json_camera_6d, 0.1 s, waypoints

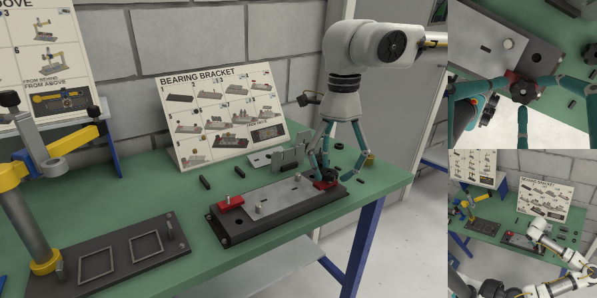R 254 58 596, 6 89 46, 92 -23 32, 48, tips 0 -30 199, 27 15 199, -26 16 199. Base. Camera 1225, -6 -89 -46
{"arm": {"position": [0.254, 0.058, 0.596], "rotation": [-0.388, -0.399, 0.830, 0.919, -0.228, 0.320], "gripper": 0.048, "thumb": [0.000, -0.030, 0.199], "index": [0.027, 0.015, 0.199], "middle": [-0.026, 0.016, 0.199]}, "base": [0.000, 0.000, 0.000]}

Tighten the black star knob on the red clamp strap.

{"arm": {"position": [0.254, 0.059, 0.596], "rotation": [-0.388, -0.399, 0.831, 0.919, -0.228, 0.320], "gripper": 0.050, "thumb": [0.000, -0.032, 0.199], "index": [0.028, 0.016, 0.199], "middle": [-0.028, 0.016, 0.199]}, "base": [0.001, 0.000, 0.000]}
